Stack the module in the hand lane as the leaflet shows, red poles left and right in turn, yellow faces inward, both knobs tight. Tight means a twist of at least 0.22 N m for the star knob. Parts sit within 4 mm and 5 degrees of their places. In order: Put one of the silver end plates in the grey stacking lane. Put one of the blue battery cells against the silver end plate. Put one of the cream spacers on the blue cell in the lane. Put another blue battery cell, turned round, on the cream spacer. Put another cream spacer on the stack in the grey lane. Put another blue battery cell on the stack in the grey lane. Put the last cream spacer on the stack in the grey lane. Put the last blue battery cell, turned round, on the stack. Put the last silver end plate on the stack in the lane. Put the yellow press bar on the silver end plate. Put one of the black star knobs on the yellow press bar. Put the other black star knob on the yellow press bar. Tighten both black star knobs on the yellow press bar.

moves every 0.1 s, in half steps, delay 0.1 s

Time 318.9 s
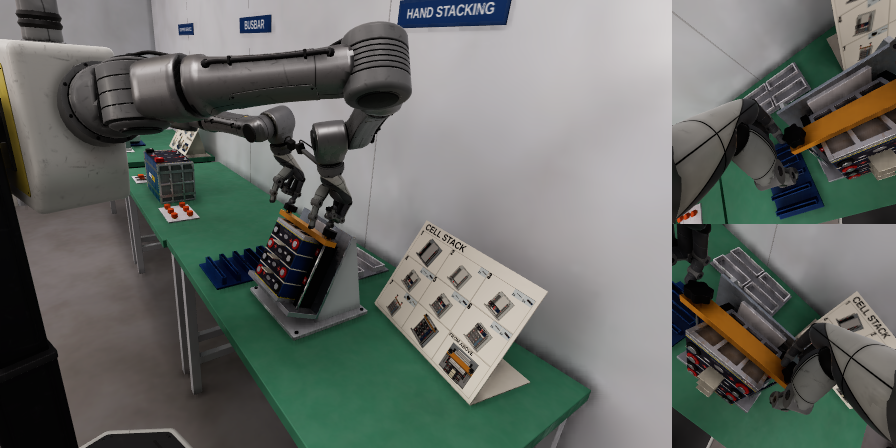C522 R498595489466591476566541563028t513519634i518581635m507547580r489543571e515498408 L469596532466591477433459437030t513481634i515417635m507453580r489456572e387540564

R518496455504490502500 L518494455504490502500i501498500
R509492453504490502500i498495500 L509490453504490502500i502503500
R495488458504490502500i499490500 L497488457504490502500i502507501e528478481
R485486468505490503500i500488500 L485488468504490502500i501510500e519466492
R475486487505488503500i501488500 L476486488504488502500i501510500e510466503
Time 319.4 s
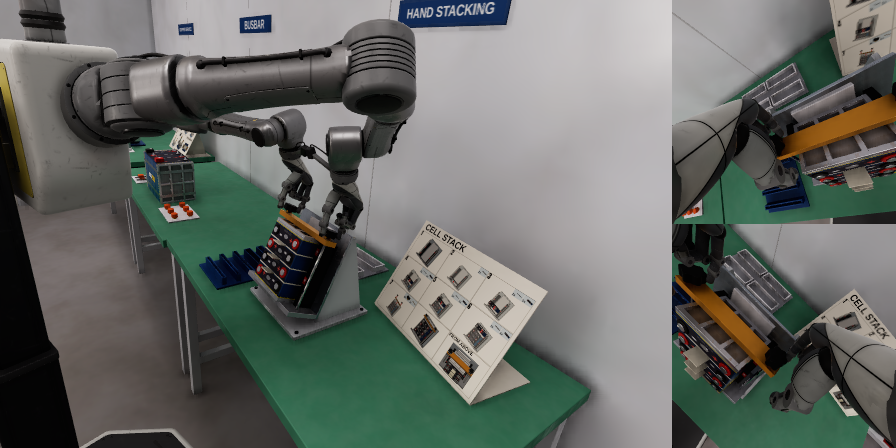C522 R504595479467591476559540570034t513519634i515591635m507547580r489543571e513498396 L474595522466591477440460430035t513481634i516408635m506453580r489456572e395539558

R468488505502488503500i502490499 L469490506502488503500i500508500e498486507
R464492526502488503500 L468494525504488505500i499506500
R465496540504488505500i502499500 L470498539505488503500
R476504547505488503500i501505501 L477504548505488503500i498496500
R489510544504488502500i500510502 L489510547504488505500i497489501
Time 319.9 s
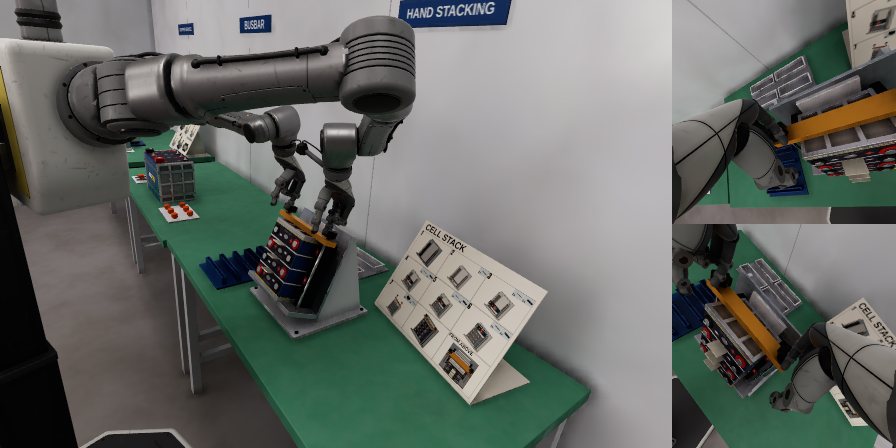C522 R498593479466591477551539577024t513519634i517571633m507547580r489543571e513498396 L468593522467592477448462424024t513481634i518429634m506453580r489456572e393535560

R506514533502488503500i499513502 L506516536504488505500i497483502
R522514518504490505500i499512501 L523518520504488505500i497481502
R534512501505490503500i500504500 L536514500504490505500i499486500
R534510491505490503500i499500500 L535508490504490502500e540484466
R522506496i500498500 L522506496i501502500e527478479
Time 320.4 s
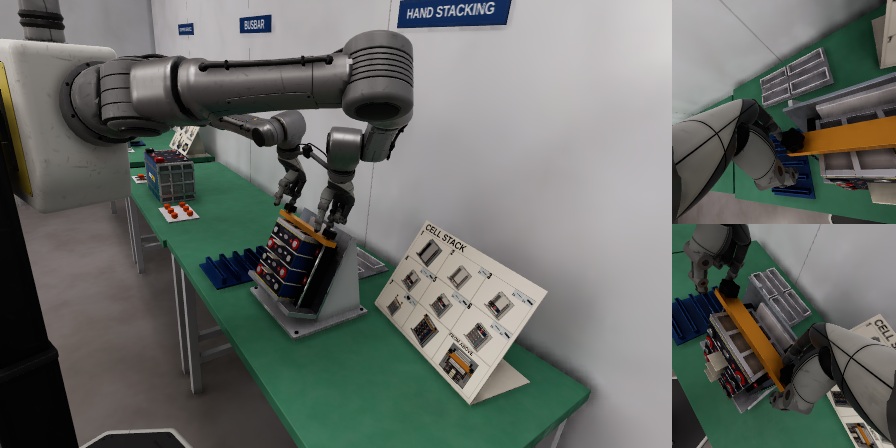C522 R501596487466591476542537583030t513519634i517585635m507547580r489543571e514501400 L471596530465591477457463418032t513481634i515413636m507453580r489456572e395535558

R508504507 L506502508i501506500e512480493
R497502512i500497500 L498502514i501506500e508490497
R497502510e503500513 L500500513
R499500506 L501502507
Ri500501500 Li500501500
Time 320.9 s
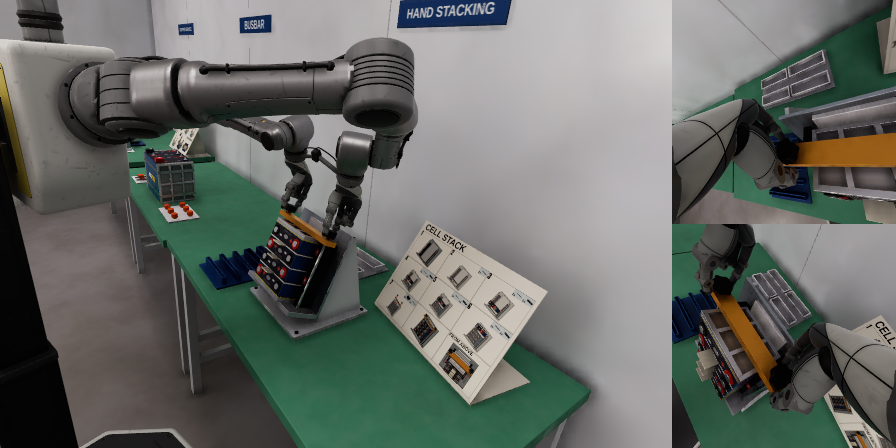C522 R504598488466591476539537584030t513519634i516582635m507547580r489543571e514503401 L474598531466591477460464416031t513481634i516416635m506453580r489456572e399531556

Ri500501500
hold
hold
hold
R497498502502498499500t500501500i500498500 L495498504500498500500i500501500
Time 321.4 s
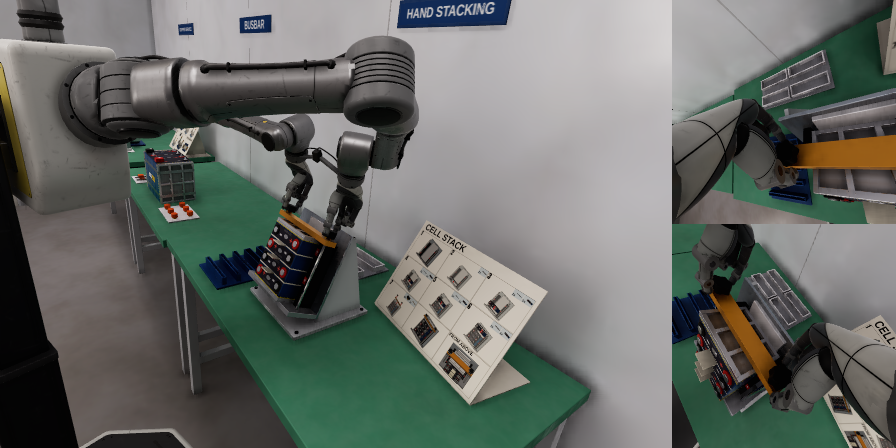C522 R504598488466591476540537584030t513519634i516583635m507547580r489543571e515503401 L475598531466591477459464416030t513481634i516417635m506453580r489456572e398531556

R498500501t501504500i500495500 L495498504t500496500i500505500
Ri500495500
R497498500t501504500i500495500 Li500505500
Rt501503500i500495500 Lt500497500i500504500
Rt501503500i500495500 Lt500497500i500504500
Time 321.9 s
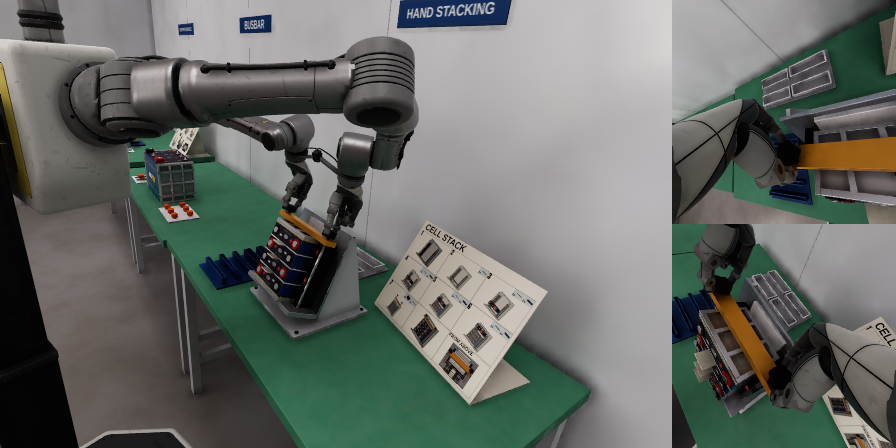C522 R505598488467591477539536585024t514523634i516578635m507547580r489543571e515503401 L475598531466591477460464416025t514478634i516421635m507453580r489456572e398531556

Rt501503500i500495500 Lt501497500i500504500
Rt500499500i500499500 Lt501496500i500505500
Rt500508499i501491498m500500499r500500499 Lt500499500i500501500
Rt501517496i502482495m500500497r500500497 Lt500491498i501509498m500500499r500500498
Rt502524493i503476492m500500496 Lt501482496i502518495m500500496r500500497
Rt502523494r500500497 Lt502476493i503523492r500500497
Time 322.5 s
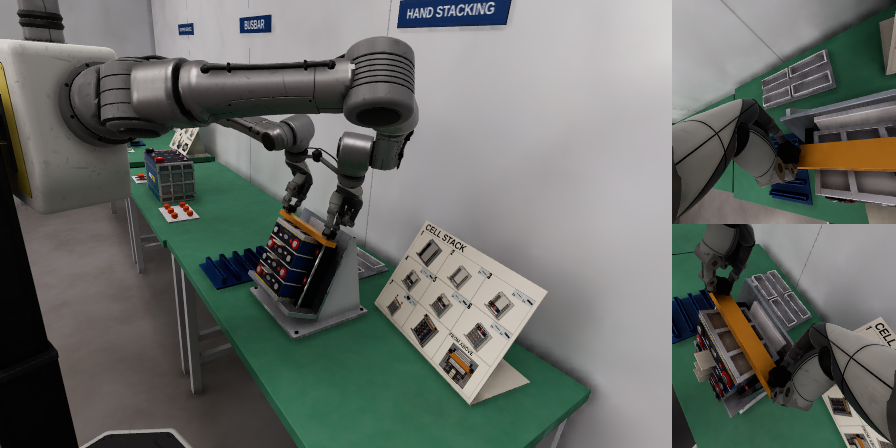C522 R505598488467591477539536585018t514526634i516573635m507547578r489543569e515503401 L475598531466591477460464416019t514474634i516425635m507453579r489456571e398531556

Rt502524493i504476492m500500497r500500497 Lt502477494i503523493m500500497r500500497
R497498500499504498500t502524493m500500497r500500497 L497498500499502498500t502476493i504523493m500500497r500500497
R497498500496514495500t502524493m500500497r500500497 L497498500495512497500t502476493m500500497r500500497
R496496501492524493500t502524493m500500497r500501497 L497498500492524493500t502476493i503523493m500500497r500500497
R496498501485536491500t502524493m500500497r500501497 L497498500487538490500t502476493m500500497r500499497
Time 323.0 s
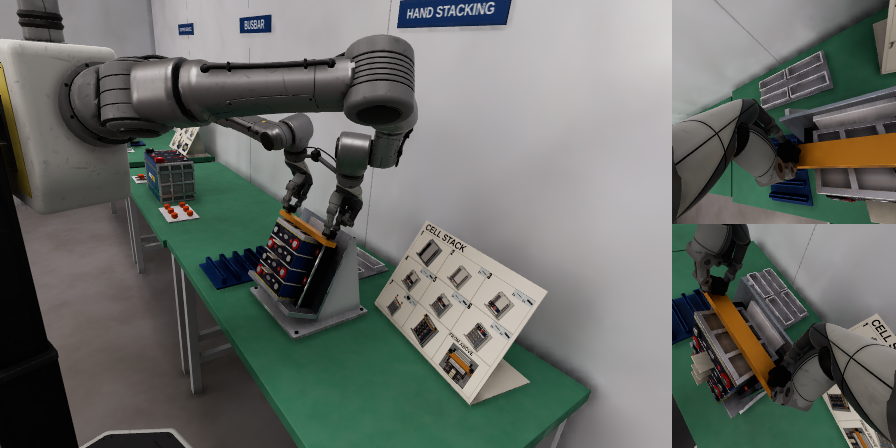C522 R505598488467592477545536582018t515526634i517573635m507547573r489544565e515502402 L475598531466591477455463419018t515473634i518426635m507453574r489456566e397531557

R496498501483544488500t502524493m500500497r500501497 L497498500483546488500t502476493m500500497r500499497
R496498501482548486500t502524493m500500497 L496498501480550488500t502477493m500500497r500499497
R496498501483546488500t502524493m500501498r500501498 L496498501482546486500t502477493m500500497
R496498501485536491500t502524493m500501498 L497498500486536488500t502476493m500499498r500499498
R496496501489524493500t502524493m500501499r500502499 L497498500489524493500t502477494m500499498
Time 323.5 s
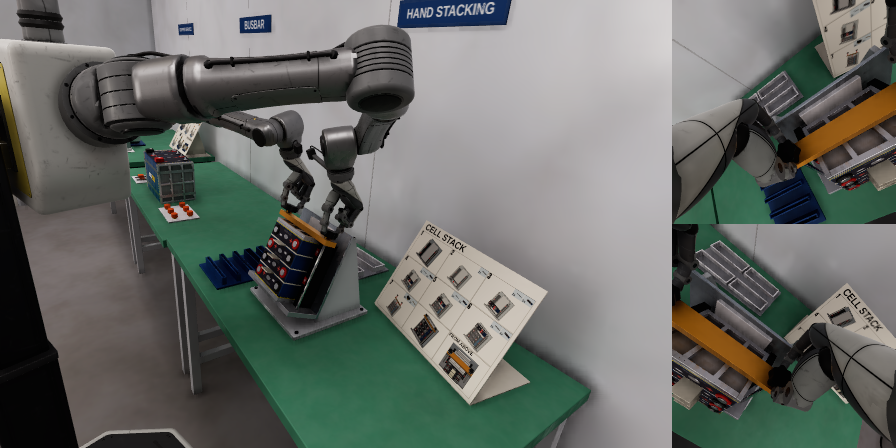C522 R505598488466591477574541553018t515526634i517573635m507547569r489545561e515499409 L475598531466591477425459448018t515473634i516426635m507453569r489455561e390534564

Rt502524493m500501499 L497498500495512497500t502477493m500499499r500498499
R496498501498504497500t502524493 Lt501477493
Rt502524493 Lt501476493
Rt502524493 Lt501476493
Rt502524493 Lt501477493
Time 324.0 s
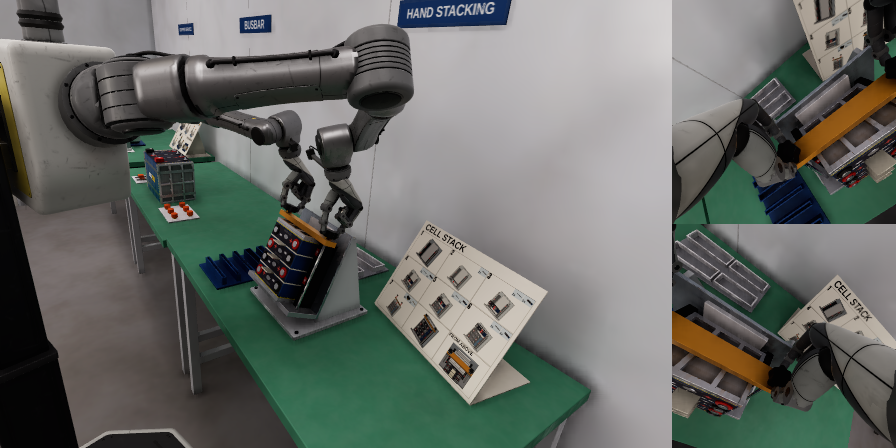C522 R505598488467591477579540546019t515526634i517573635m507549568r489547560e515498413 L475598531466591477420459456019t515473634i516426635m507452568r489453560e387535566

Rt502524493 Lt501477493
Rt502524493 L496498498t501477493
Rt502524493 L496496498t501476493
Rt502524493 Lt501477494
Rt502524493 Lt501477494
Rt502524493 Lt501477493
Rt502524493 Lt501477493
R496496501499506498500t502524493 L496498498496506498500t500477493
R496496501495516497500t502524493 L496498498493518495500t500477493i504524492
R496498501489530493500t502524493e499494541 L496498498488532491500t500477493
R496498501484542490500t502524493 L496496498484544490500t500477493
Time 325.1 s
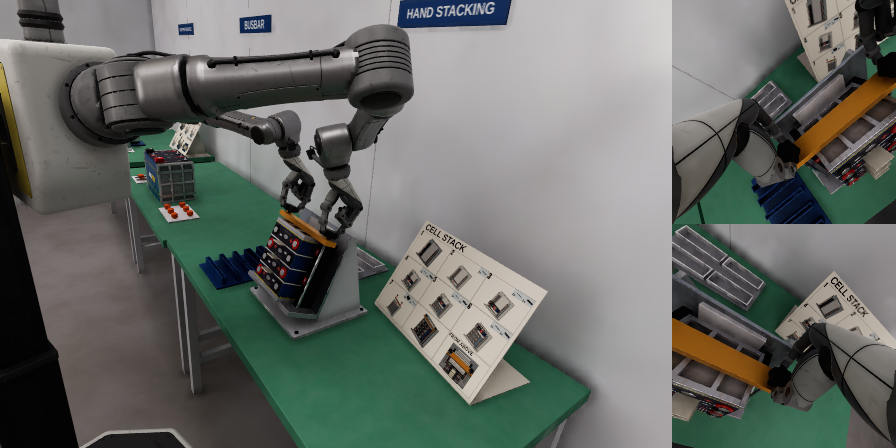C522 R505598488467591477583540539019t515526634i517573635m507549568r489547560e515498414 L475598531466591477416460463018t515473634i516426635m507452568r489453560e386535566

R494496502482546486500t502524493 L496496498480548488500t500477493e486508508
R494496502480548488500t502524493 L496498498482548486500t500478494
R496498501483542488500t502524493 L496496498483542488500t500478493
R496498501488530491500t502524493 L496496498488530491500t500477493
R496496501493518495500t502524493 L496496498492518496500t500477493
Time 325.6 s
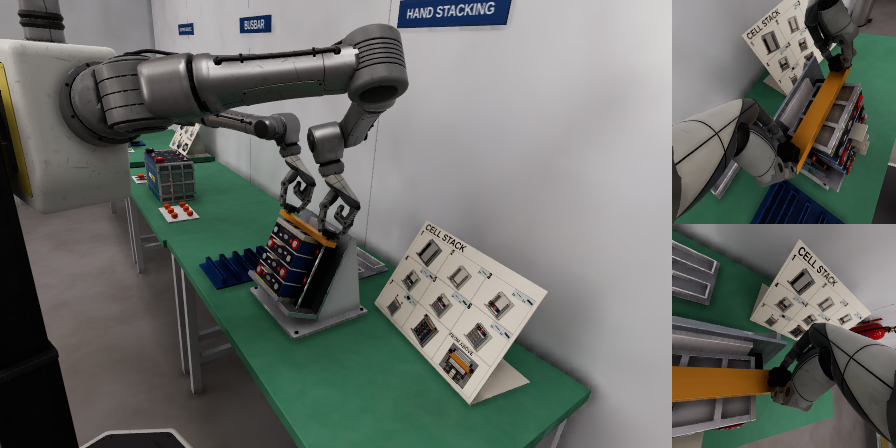C522 R505598488467591477594534498019t515526634i517573635m507549568r489547560e515497428 L475598531466591477406467507018t515473634i516426635m507452568r489453560e382538569

R496496501496508498500t502524493 L496496498496508498500t499477493
Rt502524493 Lt499477494
Rt502524493 Lt499477493
Rt502524493 Lt499477493
R494498502499506498500t502524493 L496498498499506498500t499477493
R494498502493516495500t502524493 L496496498493516495500t499477493
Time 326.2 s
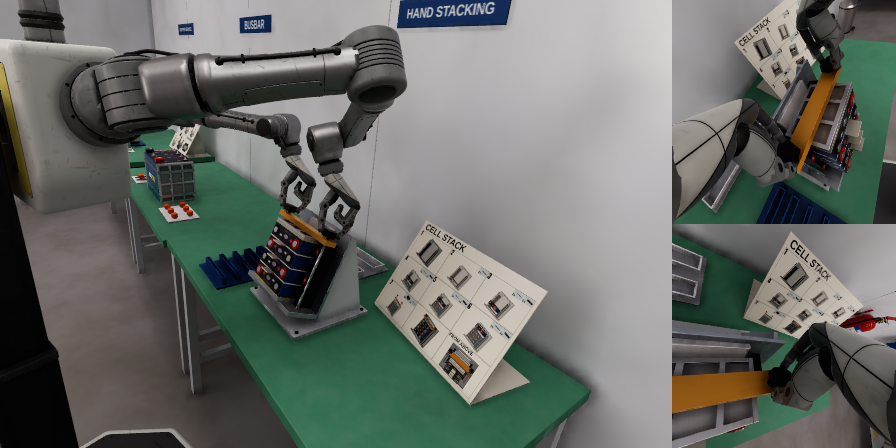C522 R505598488467591476594533494019t515526634i517573635m507549568r489547560e514497429 L475598531466591477406468511018t515473634i516426635m507452568r489453560e382538569

R496496501488530491500t502524493 L496496498488530491500t499477493
R494496502484542490500t502524493 L496498498484542490500t499477493
R494498502483548488500t502523493 L496496498481548489500t499477493
R496498501483548488500t502523493 L496496498480548488500t499477493
R496498501484540490500t501523493 L496496498483542488500t499477493
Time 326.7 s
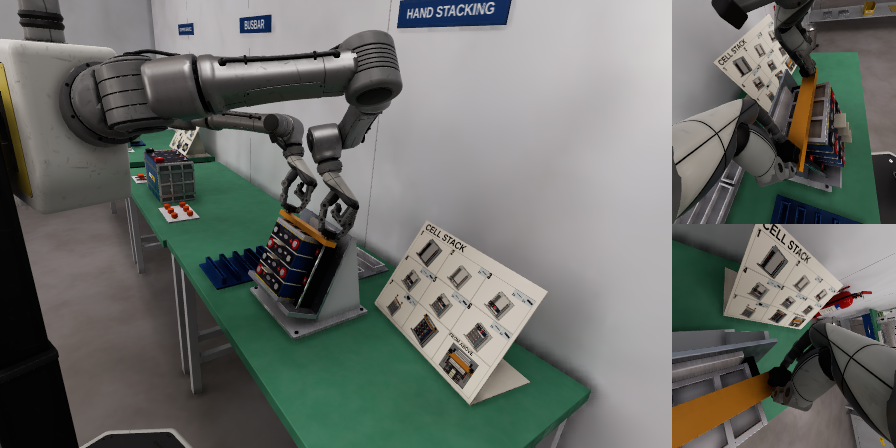C522 R505598488467591477589523461018t515527634i517573635m507549568r489547560e513500439 L475598531466591477413479544018t515473634i516426635m507452568r489453560e383542566

R494498502487530493500t502523493 L496496498488532491500t499477493
R494496502492518496500t502523493 L496496498493518495500t498477493
Rt502523494 Lt498477493
R496498501499504498500t502523494 L496496498500502500500t498476493
Rt502523494 Lt498476493
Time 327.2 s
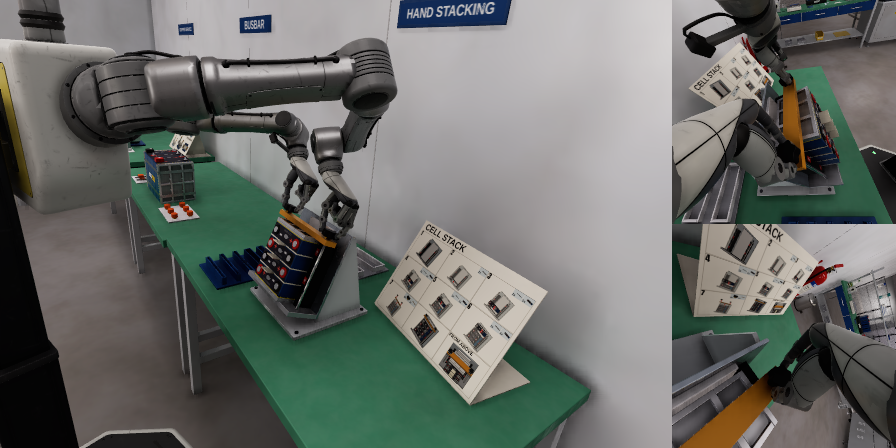C522 R505598488466591476581515444018t515527634i517573635m507549568r489547560e512501443 L475598531467591476422487561019t515474634i516426635m507452568r489453560e386544564

Rt502523493 Lt498476493
R495498504499506498500t502523493 L494496499499506498500t498476493
R495498504495518497500t502523493 L494496499493516495500t498476493
R497498502489530493500t502523493 L494496499488530491500t498476493i504524493
R496498501484542490500t502523493 L494496499484542490500t498476493
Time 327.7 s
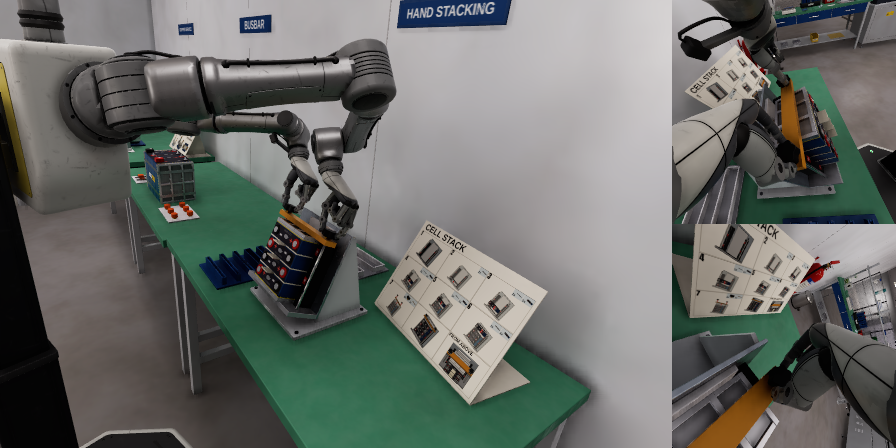C522 R505598488466591476578513439018t515527634i517573635m507549568r489547560e512502444 L475598531466591477425489566019t515474634i516426635m507452568r489453560e387544563

R496498501483548488500t502523493 L496496498481548489500t498476493
R497498502483548488500t502523493 L496496498481550489500t498477493
R497498502484542490500t502523494 L495496497484542490500t498476493
R497498502487532493500t502523494 L493496498489532493500t498476493
R495498504492520496500t502523493e493512521 L493496498495520497500t498476493
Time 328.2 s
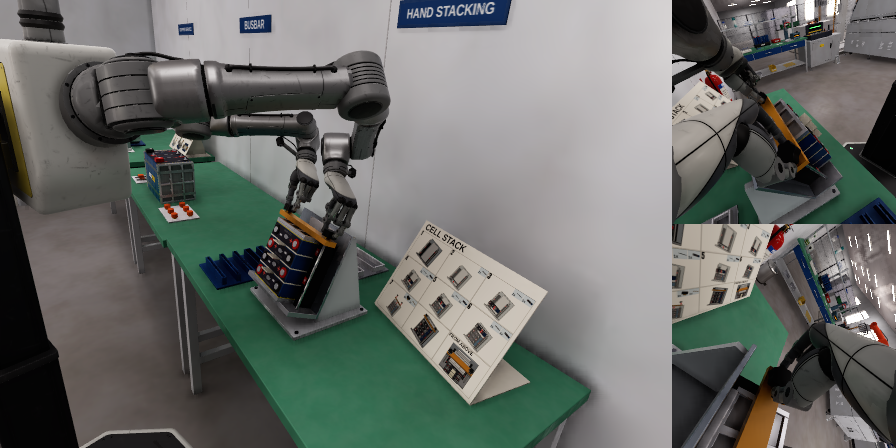C522 R505598488466591476551497414018t515527634i517573635m507549568r489547560e511507450 L475598531467591476455507589019t515474634i516427635m507452568r489453560e398544552

Rt502523493 Lt498476493
Rt502523493 Lt498476493
Rt502522494 Lt498475493i504522493
Rt502522494 Lt498475493
R497498500t502522494 L493498498500500500500t498475493
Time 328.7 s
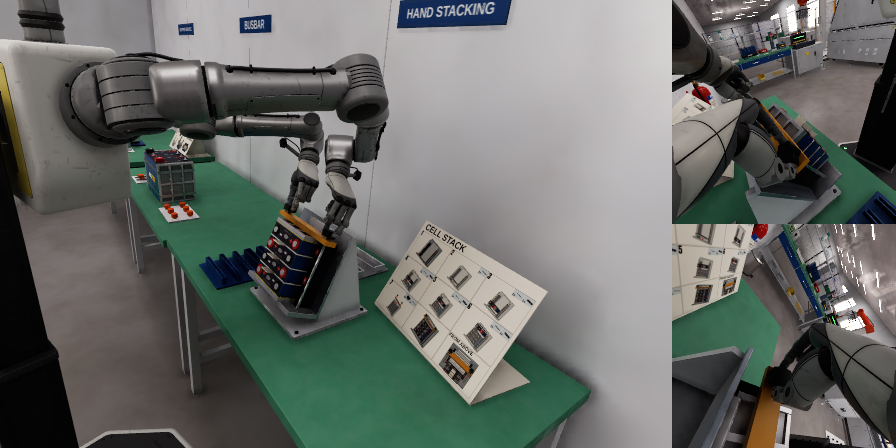C522 R505598488466591476544493410018t515527634i517574635m507549568r489547560e510508452 L475598531466591476464511593019t514475634i516427635m507452568r489453560e402542548

Rt502522494 Lt498475493
Rt502523493 Lt498475493
Rt502523493 Lt498475493
R496498501t501514497i501485496 Lt498485496i502514496
R497496502499504498500t500502500i500497500 L494496499500502500500t499497500i500502500
R497496502498506497500t500499500i500501500e492496519 L494496499499504498500t500501500i500499500
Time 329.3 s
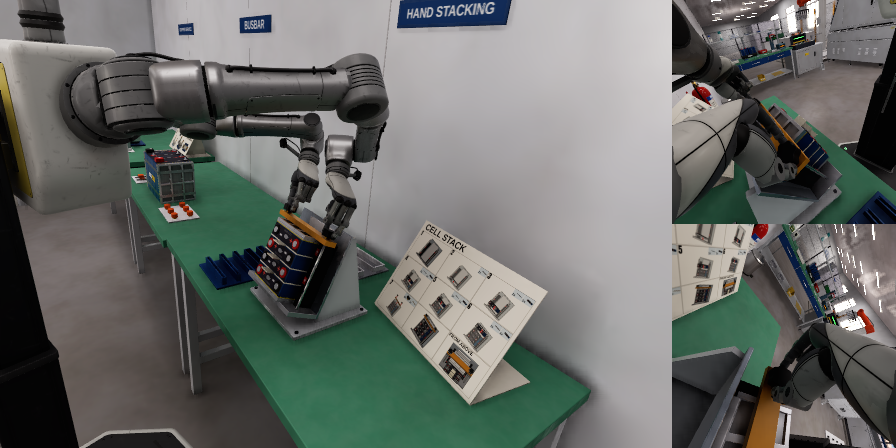C522 R505598488466591476544493410018t515527634i517574635m507549568r489547560e510508451 L475598531466591476464511593019t514475634i517427635m507452568r489453560e402542548

R496498501498508497500e492496522 L493496501499506498500
R496496501497508500500t500499500i500500499 L493496501499506498500i500499500
R496496501497508500500i500500499 L494496499499506498500t500501500
R497498500501496502500t499496500i500502500 L494496499503496500500t499504500i500497500
R496498498511472507500t499494500i500507500m500499505r500498504 L494496499513470507500t499506500i500492500m500501505r500502504e461506548
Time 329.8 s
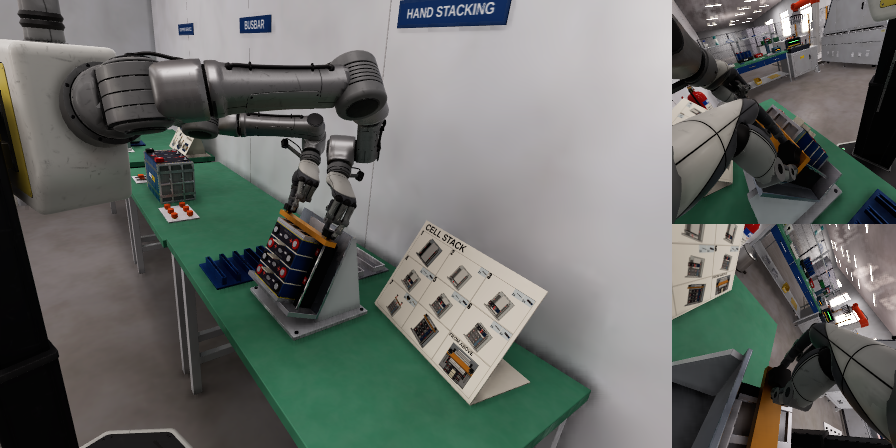C522 R505598488466591476538490408022t514525634i517577635m507549568r489547560e510506453 L475598531466591476469513594023t514477634i516424636m507452568r489453560e405541546

R494498499520450512500m500498508r500497507e503476485 L490498500521448514500m500502508r500501505
R493496501524434514500i499504500m500499509r500497507 L487498500524432517500t500502500i500496500m500501509r500501506
R494496499529422518500m500500507r500499506 L492496499529418518500m500500507r500501506
R498498497533414523500r500500504 L495498497534408521500r500501505
R500496497536410523500m500500503r500500503 L498498494536404523500m500500503r500502504
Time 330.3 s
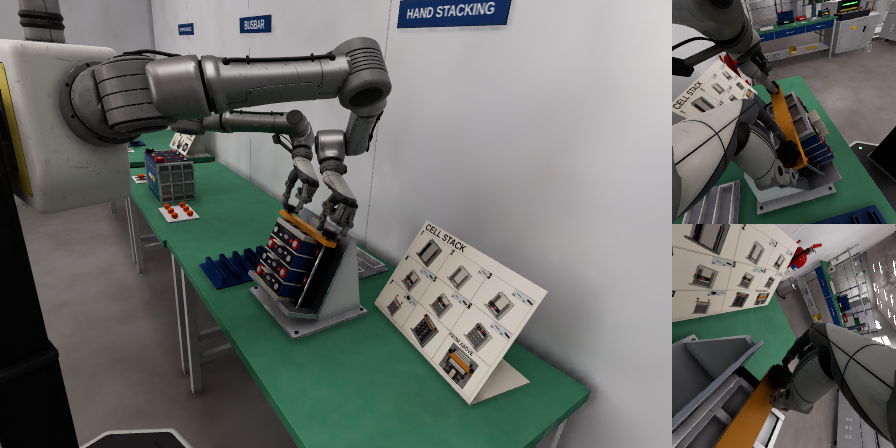C522 R504598489466591476575510434030t513519634i516584635m507547577r489543568e511500447 L474598532465591477430491571031t513482634i516417636m507453577r489455567e389542562

R500496497536408523500 L499498496534402521500
R499498498536408523500 L498498497536402520500
R497498500536408523500 L497498500537402522500r500500501
R497496500536408523500 L497498500537404522500
R496496498537410524500 L497498500536404523500e553468467
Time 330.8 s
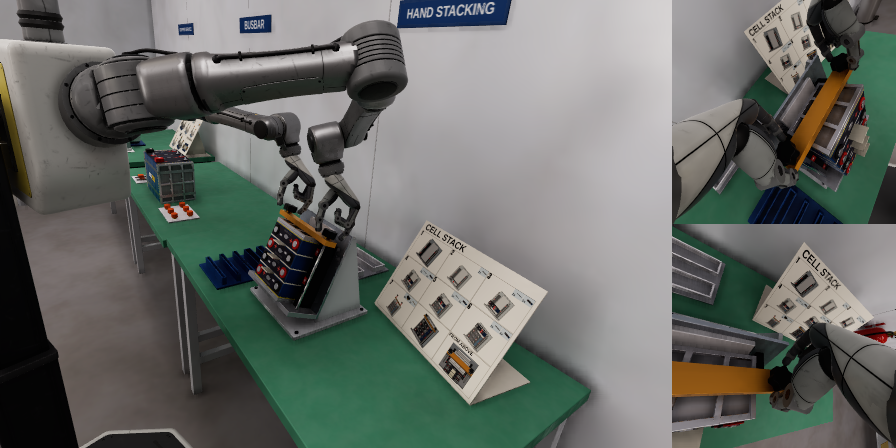C522 R505598488467591475592537515030t513519634i516583635m507547580r489543571e515496424 L474598531466591476408462489031t513482634i516417636m507453580r489457571e384532569

R498498497535410526500 L497498500537404524500
R499498498533418523500 L498496501536412523500
R502498499528438516500 L499498498529432518500e558482447
R500498500520462512500 L497498500519458511500e545476460
R497498502509482508500 L496498501509480505500
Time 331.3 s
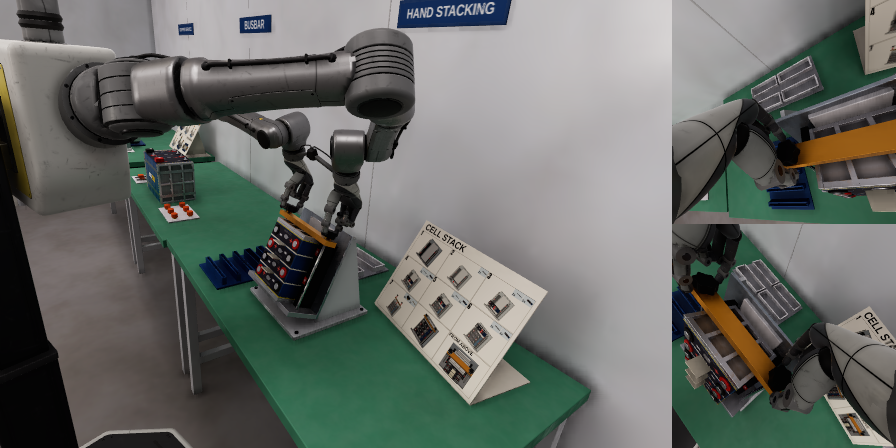C522 R505598488468592476547537580030t513519634i516583635m507547580r489543571e515501404 L475598531466591476453462421031t513482634i516417636m507453580r489457572e397526559

R496498501502496503500
hold
hold
L501490472
L504484446502500499500
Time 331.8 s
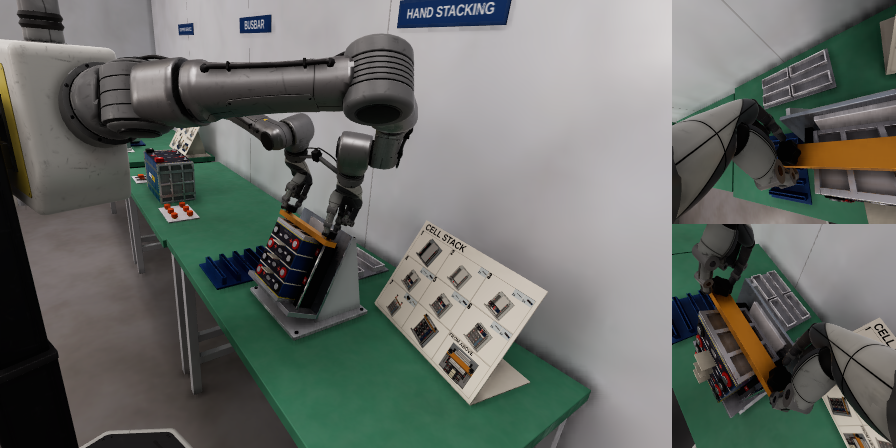C522 R505598488467592477539536585030t513519634i516583635m507547580r489543571e514502401 L474598531466591476461464416031t513482634i516417636m507453580r489457572e400523556

L503482442
L496486452
L483484468500502500500i500513499
L469484483i499515499
L460486504i499515499
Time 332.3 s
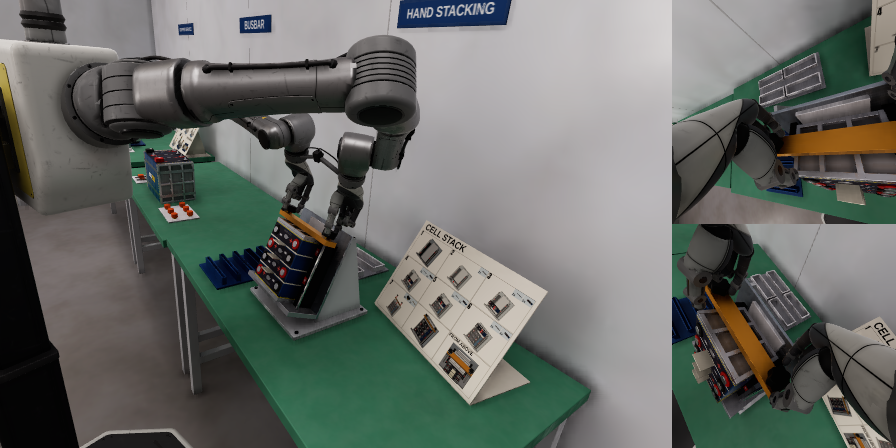C522 R505598488467591477540536585030t513519634i516583635m507547580r489543571e514502401 L476595520467592477460465415035t513482634i518409636m507453580r489457572e403522553

L456490522i498512499
L461496538
L474504541i497496500
L489510541i497491501
L503512533i497485502
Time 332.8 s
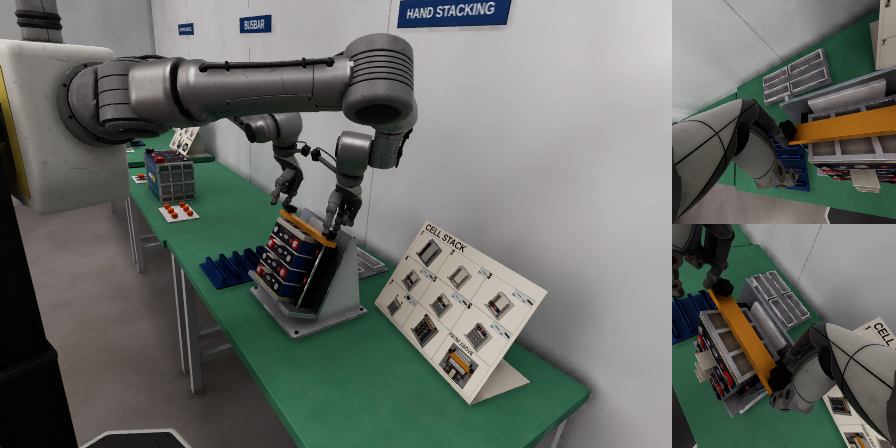C522 R504597488467592477540536585030t513519634i516583635m507547580r489543571e514502402 L467593525467592478459465416023t513482634i517433633m507453580r489457572e396522560

L516514523i497480503
L529516511i497475503
L539516495i496470504e528506471
L550516479i496464504
L556514464i496459503
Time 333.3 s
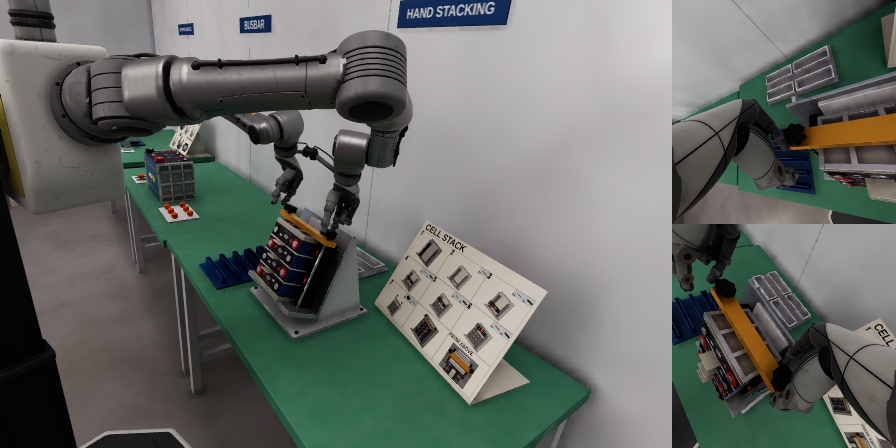C522 R502597488467592477540535585030t513519634i516583635m507547580r489543571e515503402 L468594529466592478461465415020t513482634i518439631m507453580r489457572e398522558

L517506499500500503500t501494500i496462503 B500500500
L515512509i497460502
L503514523i497457502
Li496451503
Li496450503
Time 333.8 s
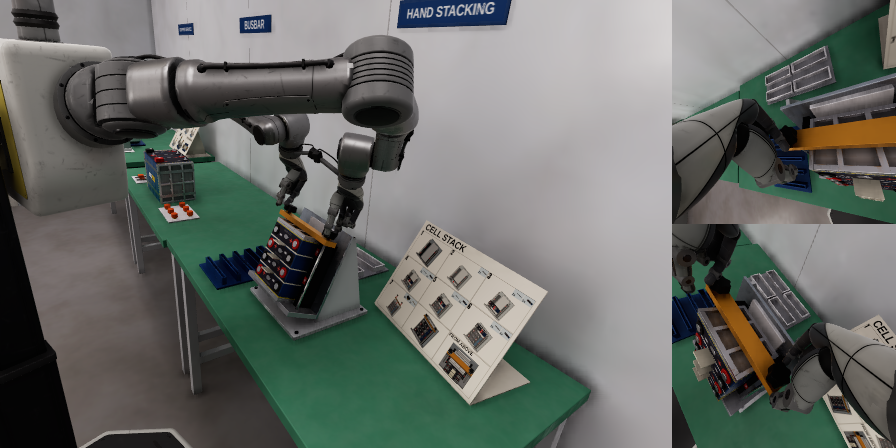C522 R505598487467591477540535585030t513519634i516583635m507547580r489543571e515503402 L471593525465591479462465414013t514476634i518440631m507453580r489457572e400521556

Lt500499500i496451503
L497506515t500502500i497448501
L497498510t499506500i497445500
L500490510
L504484515502498499500i496448498
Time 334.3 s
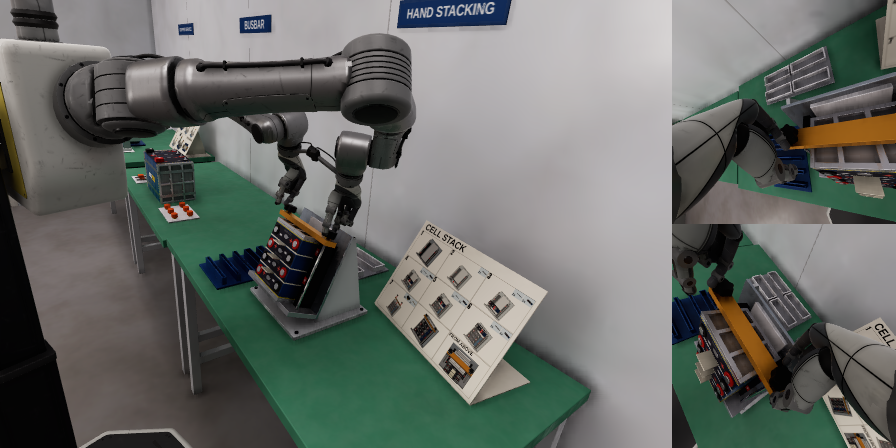C522 R504598488467592477539536585030t513519634i516583635m507547580r489543571e515503403 L470592525465591478461464415019t514479634i519435634m507453580r489457572e399521557

L512484529500498497500
L521486547
L521510550499500498500i498483498
L519518544i501521503
L508522527499502496500i501528504
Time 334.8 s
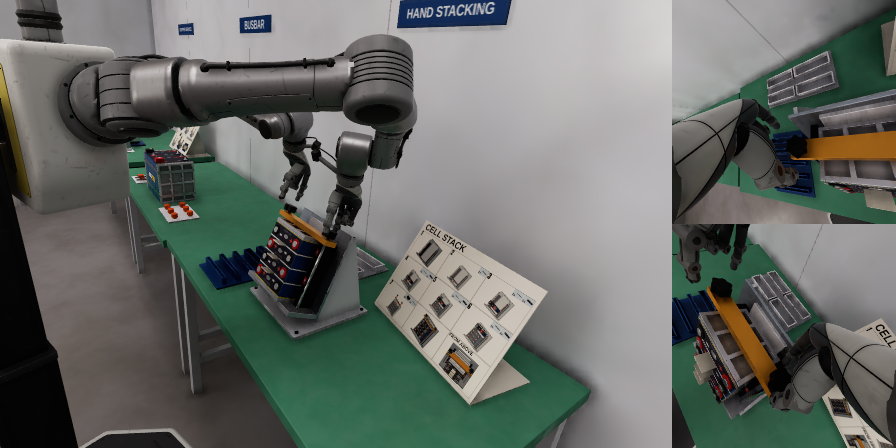C522 R504598490467591477539536585030t513519634i516583635m507547580r489543571e515502403 L474591532466591477462464415045t513482634i515388632m507453580r489457572e399520557

L497522510i501521501
L490522500e502512499
L490524497
L490520497
L493514498
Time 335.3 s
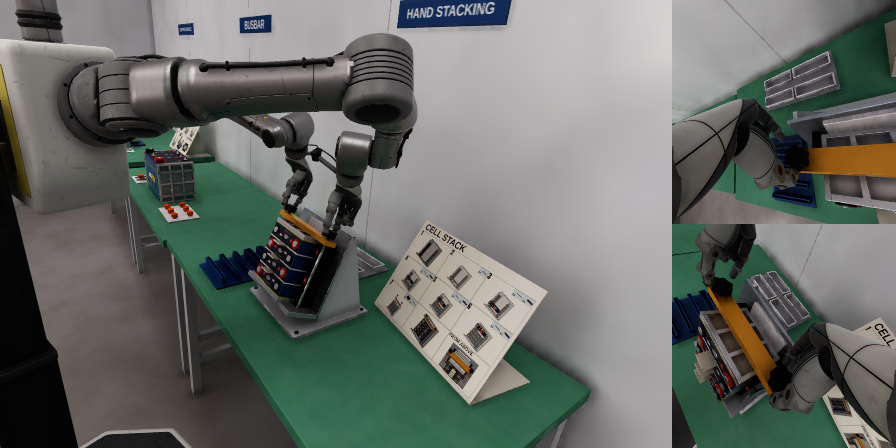C522 R504598488467592477539536585031t513519634i516583635m507547580r489543571e514502402 L474597535467591477460464416032t513483634i516416635m507453580r489457572e398523558

L494506499t500498500
hold
Lt501496500
hold
L497500500
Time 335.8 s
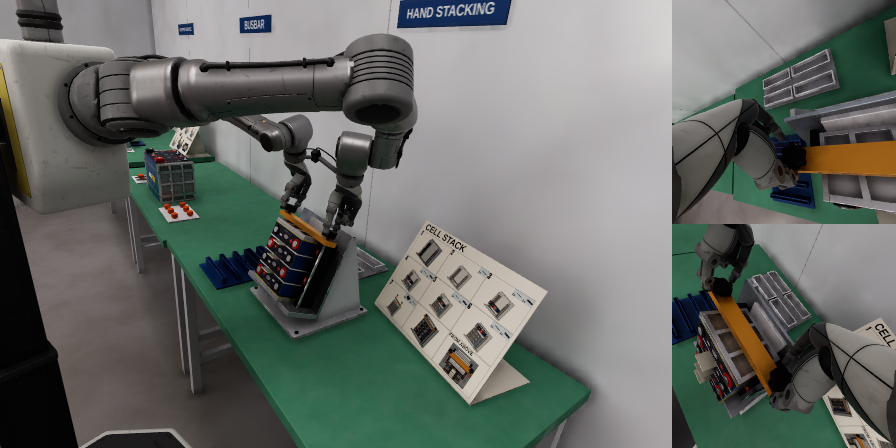C522 R504598489467591477539536585031t513519634i516583635m507547580r489543571e514502402 L474599534467591477460464416032t513483634i516417635m507453580r489457572e398525558

L498498494t501496499
L500494487
L502492483t501496499
L500492484
L499496488t500500501
Lt499502501
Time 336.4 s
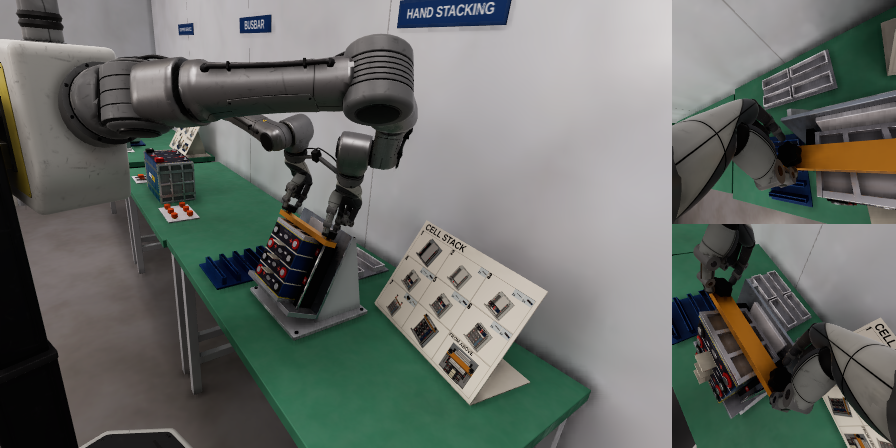C522 R504598489467591477539536585031t513519634i516583635m507547580r489543571e514502402 L475598532467592477460464415028t514479633i516417635m507453580r489457572e399524557

hold
hold
R498498497t500502500i500497500 L496496501500500503500t500497500i500502500
R499498496501500502500t501505500i501495500 Lt501495500i501505500
R499498496i501495500 L497496500501498502500
Rt501504500i500495500 Lt501495500i500504500
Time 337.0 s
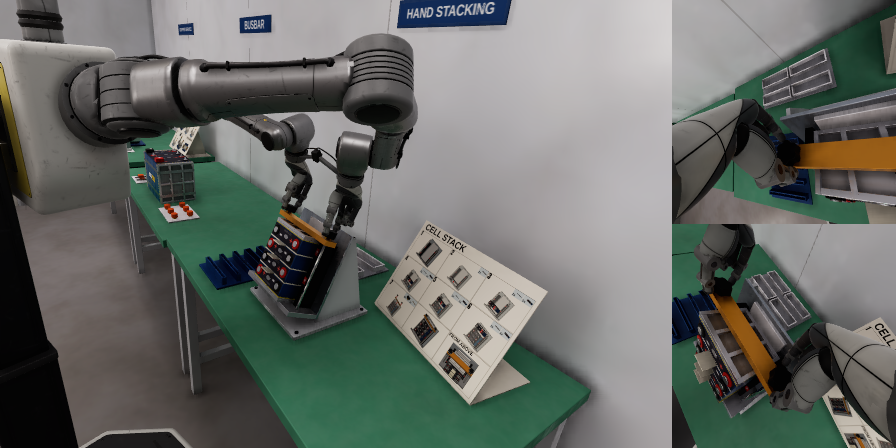C522 R504598488467591477539536585028t514520634i516581635m507547580r489543571e514502401 L474598531466591477461464416027t514479634i516418635m507453580r489457572e399524556

Rt501504500i500495500 L497498500500500500500t501496500i500504500
Ri500495500 Lt501496500
Rt501504500i500495500 Lt500501500i500504500
Rt500504499i500495499 Lt500499500i499500500
Rt501513497i502487496m500500497r500500498 Lt501490498i501508499m500500499r500500498
Rt502522494i503478493r500500497 Lt502480495i502517496m500500496r500500497
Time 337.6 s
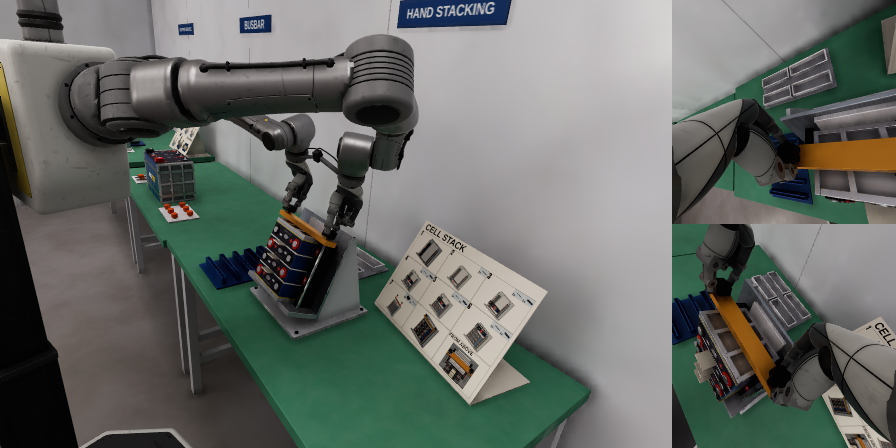C522 R505598488466591477539536585020t514525634i516575636m507547580r489543571e514502401 L475598531466591477461464415021t514475634i516423635m507453580r489457572e400524556

Rt502524493i503477492m500500496r500500497 Lt502475492i503523493r500500497
Rt502524493i503477493m500500497r500500497 Lt502476493m500500496r500500497
Rt502523494m500500497r500500497 Lt502475493i503523493m500500497r500500497
R497498500499502498500t502523494m500500497r500500497 L497496500499502498500t502475493m500500497r500500497
R497498500495510497500t502523494m500500497r500500497 L496496501498510497500t502475492m500500497r500500497
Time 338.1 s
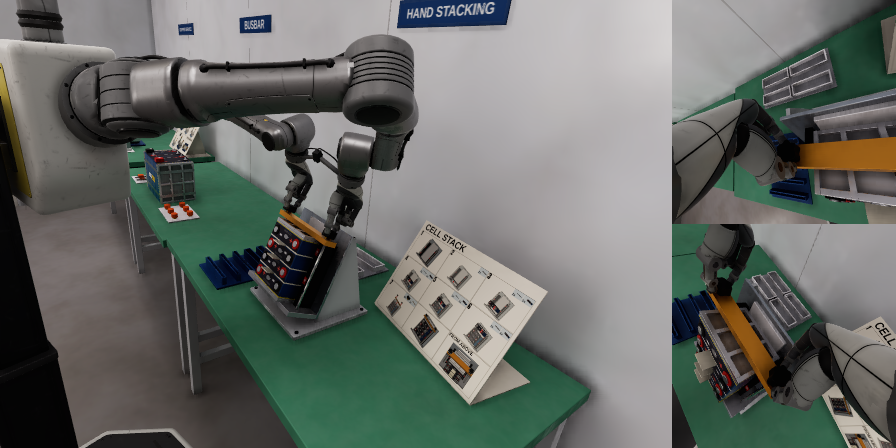C522 R505598488466591477539536585018t515526634i516573635m507547575r489544566e514502401 L475598531466591477461464415017t515473634i517425635m507453574r489456567e400524556

R494498499491520495500t502524493m500500497r500501497 L496498501492520493500t502475492m500500497r500499497
R494498499488532491500t502524493i503477493m500500497r500501497 L497498500488532491500t502476493m500500497r500499497
R494498499486540488500t502524493m500500497 L496496501484540490500t502476493m500500497r500499497
R496496501484542490500t502523493m500500497r500501498 L496496501484542490500t502476493m500499497
R496498501484540490500t502523493m500501498 L496498501484540490500t502476493r500499498e476506521
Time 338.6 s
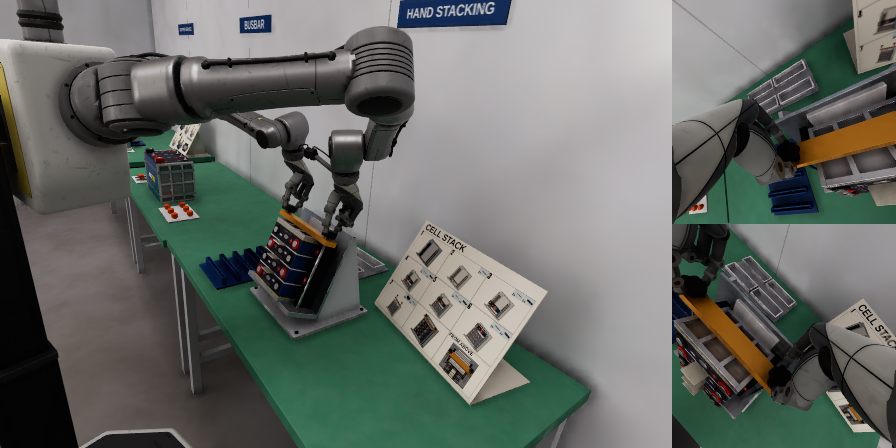C522 R505598488466591477560539569018t515527634i517573635m507547570r489545562e514500405 L475598531466591477440460431017t515472634i516425635m507453570r489455562e395525560

R496498498487532490500t502523493r500501499 L497498500488532491500t502476493
R494496499491522492500t502524493m500501499r499502499 L497496500492522493500t502476493m500499499r500498499
R496498501495512497500t502523493 L497496500495510497500t502476493
Rt502523493 Lt502476493
Rt502523493 L497498500499500498500t502476493
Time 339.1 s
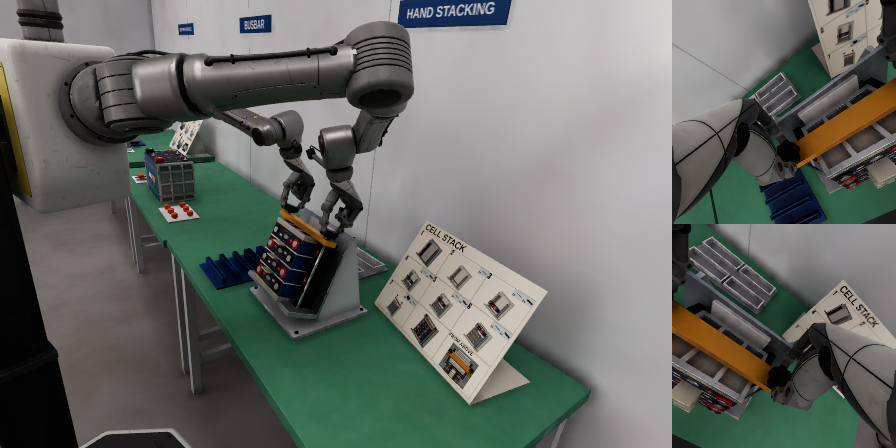C522 R505598488466591477575541552018t515526634i517573635m507548568r489547560e515498411 L475598531465591477426459448018t515472634i516425635m507451568r489453560e390526564

Rt502524493 Lt502476493
Rt502524493 Lt502476493
R494496499499502498500t502524493 L496496501499502498500t502476493
R494496499495512497500t502524493 L497496500495514497500t502476493
R494498499489526493500t502524493 L497498500489526493500t502476493
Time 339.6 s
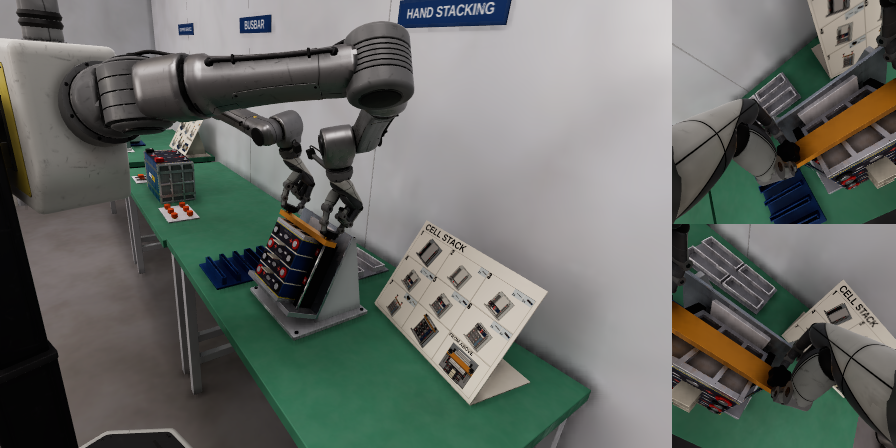C522 R505598488467591477575541552018t515527634i517573635m507548568r488547560e515497411 L475598531466591477425459449018t515472634i516425635m507451568r489453560e390526565

R496498501484540490500t502523493 L496498501484540490500t502476493
R496498501480550488500t502524493e500494561 L496496501482548486500t502476493
R494498499479554486500t502524493 L496498501482552486500t502476493
R494496499482550486500t502524493 L497498500482550486500t502476493
R494498499484540490500t502523493 L497496500484540490500t502476493
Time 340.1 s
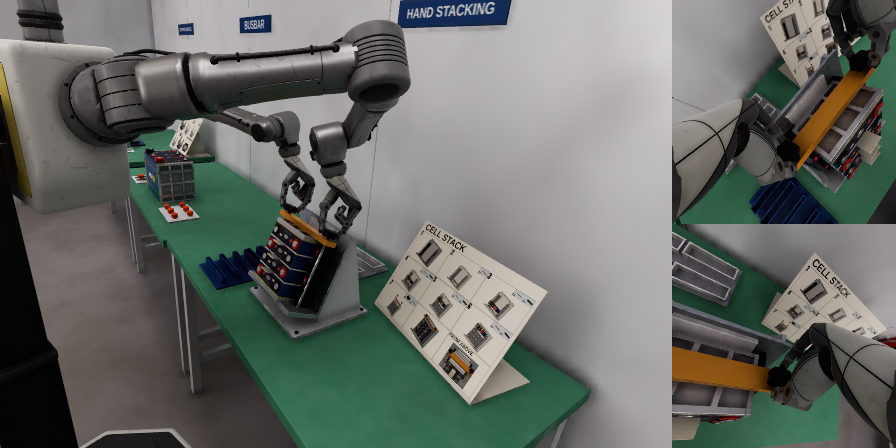C522 R505598488466591477592537510018t515527634i517573635m507548568r488547560e514496424 L475598531466591478408463491018t515472634i516425635m507451568r489453560e384531569

R494498499488528491500t502523493 L497496500489526493500t502476493
R496498501492516496500t502523493 L497496500495514497500t502476493
Rt502523493 Lt501476493
Rt502523493 Lt501476493
Rt502523493 Lt501476493
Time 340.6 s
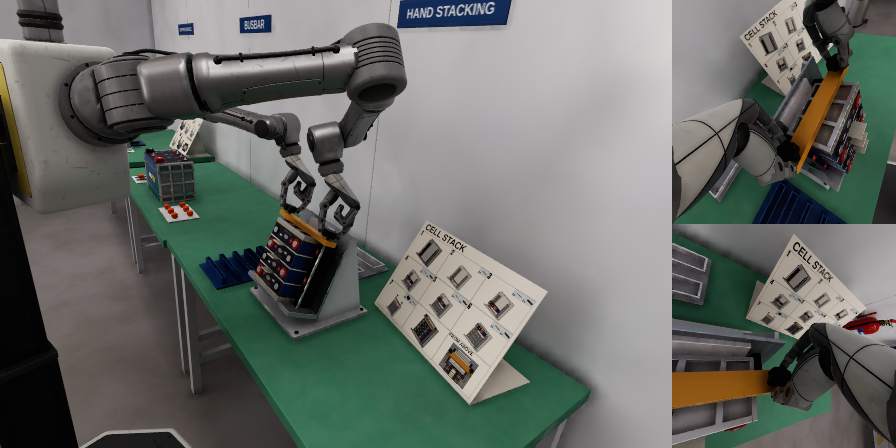C522 R505598488466591477594534497018t515527634i517573635m507548568r488547560e514497428 L475598531466591478406466504018t515472634i516425635m507451568r489453560e383532569

R494496499499504498500t502523493 L497498500499502498500t501476493
R494496499495514497500t502523493 L497498500495512497500t501476493
R496498501489526493500t502523493 L497496500489526493500t501476493
R496498501484540490500t502523493 L497496500484540490500t501476493
R496498501482550486500t502523493 L496498501480550488500t501476493
R496498501480554488500t502523493 L497496500479552486500t501476493
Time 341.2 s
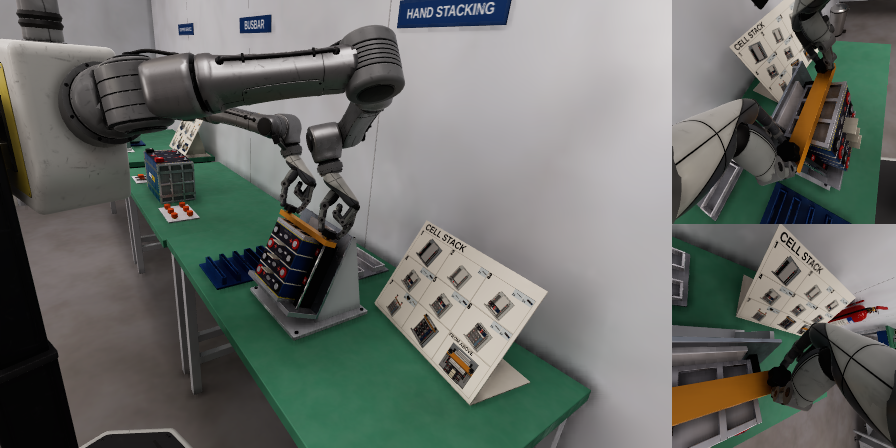C522 R505598488467591477594529480018t515527634i517573635m507548568r488547560e514497433 L475598531466591477407470520018t515472634i516425635m507451568r489453560e382534569

R496498501480550488500t502523493e490514556 L496496498482550486500t501477493i504524493e520520480
R496498501484540490500t502523493 L496496498484540490500t501476493
R496498501489528493500t502523493 L496496498489528493500t501476493
R494498499495516497500t502523493 L496496498495514497500t501477493
Rt502523493 Lt501477493
